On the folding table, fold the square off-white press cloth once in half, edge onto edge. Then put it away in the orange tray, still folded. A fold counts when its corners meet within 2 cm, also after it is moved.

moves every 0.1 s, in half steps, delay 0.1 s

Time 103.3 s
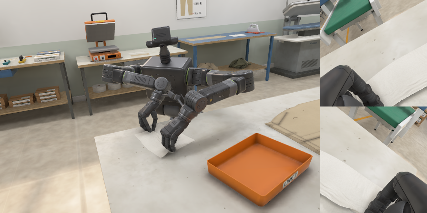C523 R479634498504599487414497450000t518531624i520546624m505546624r487547622l472549609e431578555 L501634461491599509587503550000t516469623i521456623m506456623r488454621l472451609e590584512

Rt500528489
Rt500528489m501493497
Rt500529489
Rm501493497 Li497513494
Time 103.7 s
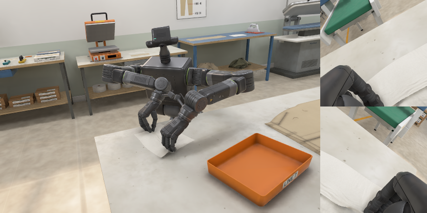C523 R479634498503599487414497450000t519532624i521546624m504546624r487547622l472549609e431578555 L501634461491599509587503550000t516469623i521455624m506456623r488453622l472451609e590584512

L500508502501500496500t501485495i499503498m498498500r499492502l498493502
Lt500505500i501480503m498480503r498477503l497478503
Rt500529488 L500508502503500495500t499521502i501463503m498466503r498468501l500470501
L500506502503500495500t499526502i500467501m499464501r499465500l502472498
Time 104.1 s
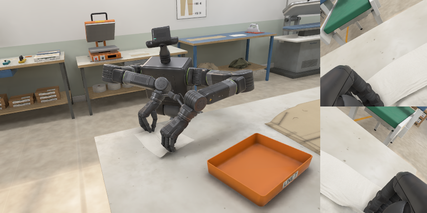C523 R479634498503599487414497450000t519533624i521547625m504546624r487547622l472549609e431578555 L501634461492599509587502550000t516466622i522451625m505451624r487448622l470442612e590584512

Lt499519501i498481499m499471500r502472498
Li498486498m499480499r503482497l501490498
L500506502502500498500i499494499m499484499r502489497
Li500496499m499487500r500499500
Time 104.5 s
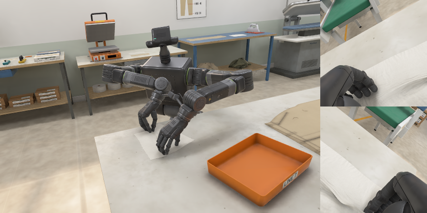C523 R479634498503599487414497450000t519533624i521547625m504545624r487547622l472549609e431578555 L501634461494599510587500550059t515491624i521417626m504417624r488411621l472414610e589583511

Li500501500r499505502
Lm499496501r499506502
Lt500502500m499498501r499504501
Lm499499502
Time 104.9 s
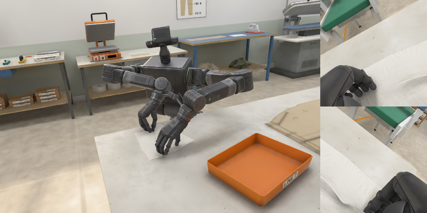C523 R479634498503599487414497450000t519533624i521547625m504545624r487547622l472549609e431578555 L501634461494599511587500550065t515491624i521414625m504408623r488412621l472411609e589583511

Lm500500502r500502500
L500506502m500501502r500502500
Lm500502502r500501500
Lt500499500m500503502
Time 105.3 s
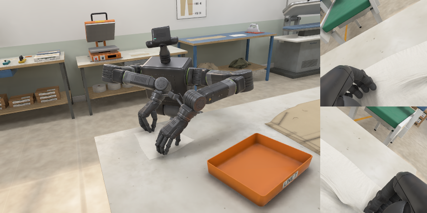C523 R479634498503599487414497450000t519533624i521547625m504545624r487547622l472549609e431577555 L501634461493599510587501550066t515493624i521414625m504410625r488414622l472411609e589583511

Lm499504502
hold
Lm499504501
Lm500505500
Lm500506500
hold
Lm500506500
hold
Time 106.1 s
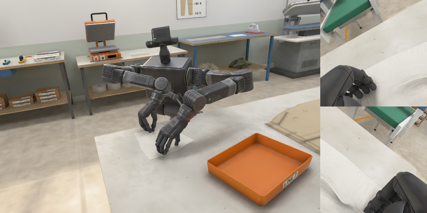C523 R479634498503599487414497450000t519533624i521547625m504545624r487547622l472549609e431578555 L501634460493599510587501550063t515492624i521414625m504413625r488414622l472411609e589584511

Lm500506500
hold
Rt500528488
R499510506502500498500t499519493i499495497m500503500r499508502l498507502 Lm499505501
R499510506503500495500t497496499i500517502m500520502r499520502l498520503
R495508503503500495500t496478501i500534502m500537502r498535500l499529502
R490506500503500495500t496472501i500534501r500534500l502527499 L501508504503500495500
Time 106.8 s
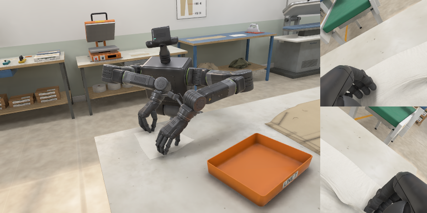C523 R480634498505599488414499450000t519535623i521551625m504550624r487552622l470558611e431578555 L501634461493599510587501550062t515492624i521414625m504415625r488414622l472411609e589584511

R490506498503500495500t498477501i499524499m501526501r500525499l502517498
R490508498503500495500t500491500i499517497m501522499r502514498l502510498 Lm500503500
R492506500t500498500m501520499r502509498
R492506500503500497500t500501500i500502500m501517500
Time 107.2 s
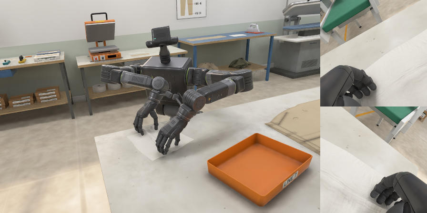C523 R478634498508599490414502450061t515507625i520586625m505581623r487587621l472585610e429578555 L501634461494599510587500550061t515492624i521414625m503416625r488414622l472411609e589583511

R492506500i501496501m500511501r500498500 Lm500502500
R490504500i501495501m499506502r499495501 Lm500501500
R490506500r499494501 L500508502
R492506500m499502503 L496506501m501501501
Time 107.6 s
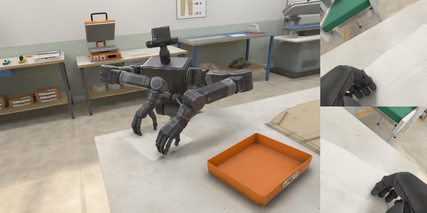C523 R477634497509599491414503450067t515508625i521587625m505593623r488589621l472588610e428578556 L501634461494599510587500550062t515492624i521414625m504416625r488414622l472411609e589583511

R492506500i500499500m499500503 L494506499
R492506500m498500503 L492506498m500499501
R490508500m498500502 L490506500
R489510502m498500502 L490506500m499495501e490494498
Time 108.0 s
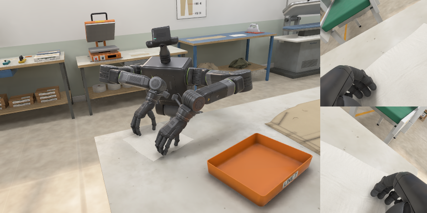C523 R476634497508599490414502450065t515508625i521586625m505590625r487586621l472588610e427578556 L500634460495599511586499550060t515492624i521414625m505419625r488414622l472411609e587583510

R489510502m498501502 L490506498m500493502
R491510502m498502502 L490506498m500491502
R491510502 L490506498m500491502
R491510502 L492506500m500490502
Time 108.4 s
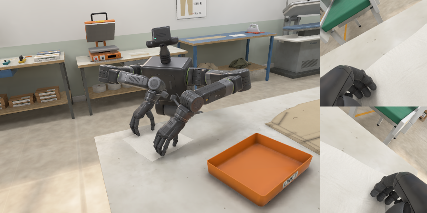C523 R474634496508599490414502450062t515508625i521585625m505585625r487586621l472588610e426578556 L498634459495599511586499550060t515492624i521414625m504419624r488414622l472411609e585582510

R491510502m498505502 L494506501m499490502
hold
Lm499491502
Rm498507501
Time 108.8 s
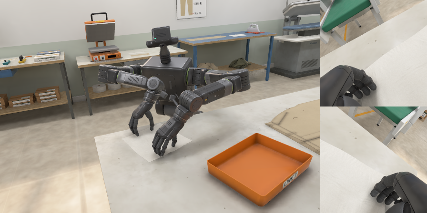C523 R473634496508599490414502450061t515508625i521585625m504583625r487586621l472588610e425578557 L497634459495599511586499550062t515492624i521414625m504415625r488414622l472411609e584582509

Rm498508501
R497500503 L498498502
R499488504m498508502 L499488504
R501484506498494502500m499507501 L503484513500494500500
R506484511495488505500m500502500 L513484523497488505500m500501499
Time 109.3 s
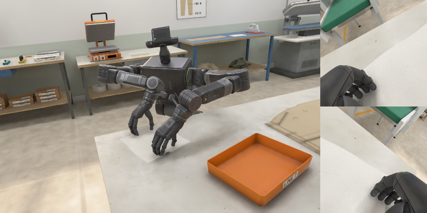C523 R473633496509599491414503449065t515508625i521585625m502590627r487586621l472588610e425578557 L497633459495599511586499550065t515492624i521414625m504408627r488414622l472411609e584582509

R511492517494486507500m502496499 L518492529494486507500m500505498
R509502514494486507500m502494499 L517502526497486505500m501506498
R504512509497490505500 L507510516499492504500
R499518504 L501516506m500502500
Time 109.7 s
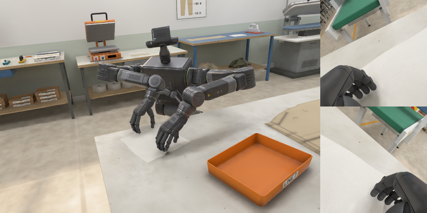C523 R475632498505599488419496441063t515508625i521585625m504587626r487586621l472588610e424576558 L500632463490599508581504559063t515492624i521414625m504413625r488414622l472411609e592581513

R498518502 L498518502500500500500
R498516502 L500516502
R500514502 L499514504
R500514502
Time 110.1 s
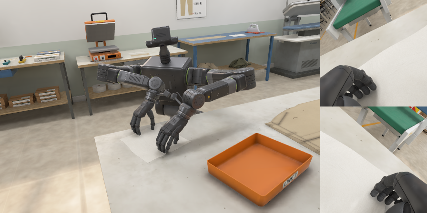C523 R475634498505599487420496440063t515508624i521585625m504586626r487586621l472588610e424577558 L500634464489599507581504559062t515492624i521414625m504414625r488414622l472411609e592582513

hold
Lt501500501
hold
R500508502 L502508502t501500501
R500502502 L502504502
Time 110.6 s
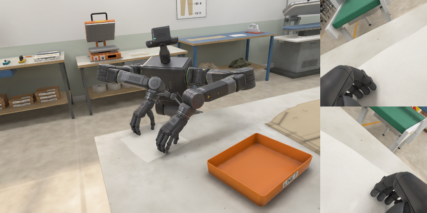C523 R475634498505599488420497441063t515508624i521585625m504586625r487586621l472588610e424577557 L500634464490599508581503559063t514492624i521414625m504414625r488414622l472411609e592582513

R500496502 L500498502t502500500e503494503
R500490502 L500492502
R498488502t501501500 L498488502
R494488501 L494486501
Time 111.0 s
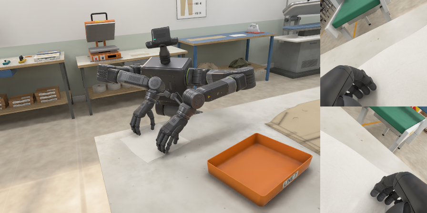C523 R475633498505599488420497440063t515508625i521585625m504586625r487586621l472588610e424576558 L500634463490599508581503559062t516492625i521414625m504414625r488414622l472411609e592581513

R492492500 L492492500t499500500
R492496498 L490496498
R495498497
hold
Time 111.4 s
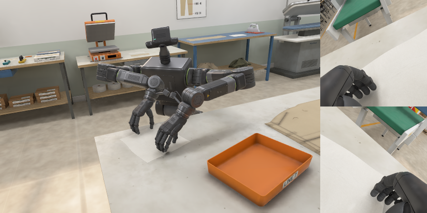C523 R473632498504599488420496440062t515509624i521585625m504586625r487586621l472588610e424576558 L499632463490599508581504559062t516492625i521414625m504414625r488414622l472411609e591581513

hold
hold
hold
R497504503 L498502502
R497508503 L496506501
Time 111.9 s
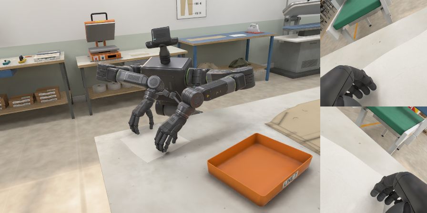C523 R473632497504599488420496441062t515509624i521585625m504586625r487586621l472588610e423576558 L499632462489599508581504559062t515492625i521414625m504414625r488414622l472411609e591580513

R500508502500500498500 L498510502
R500508502 L500508502
R500508502 L500508502
R499508504 L500508502
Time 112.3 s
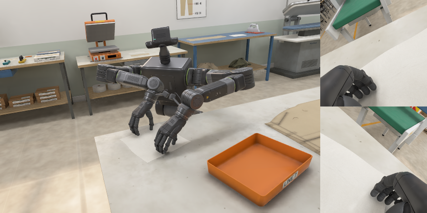C523 R473634497505599488420497441062t516508624i521585625m504586625r487586621l472588610e423577558 L498634462489599508581504559062t515492624i521414625m504414625r488414622l472411609e590581512

R500510502t499500500 L500512502
R500512502t499499500 L500514502
R500514502
hold
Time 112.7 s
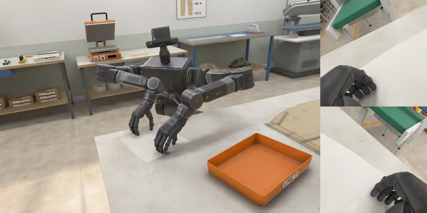C523 R473634497505599488420497441062t516509624i521585625m504586625r487586621l472588610e423577558 L498634462490599508581504559062t515492624i521414625m504414625r488414622l472411609e590581512

L500514502
Rt498499500
Rt499503500i500497500m500497500r500497500l500498500 Lt500497500i500503500m500503500r500503500l501503500
Rt499505500i500495500m500495500r500495500l500496500 Lt500495500i500506500m500505500r500505500l501505500
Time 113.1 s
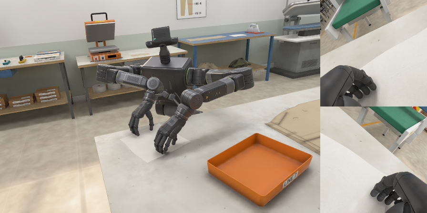C523 R473634497506599488420497441062t516508624i521585625m504585625r487586621l472588610e423578558 L498634462490599508581503559063t515492624i521414625m504414625r488414622l472412609e590581512

Rt499506500i500495500r500495500 Lm500505500r500505500l500505500
Ri500495500m500495500r500495500l500497500 Lt500494500i500505500m500505500r500505500l500504500
Ri500495500m500495500r500495500l500497500 Li500505500m500505500r500505500l500504500
Rt500506500i500495500r500495500l500497500 Li500505500m500505500r500505500l500504500
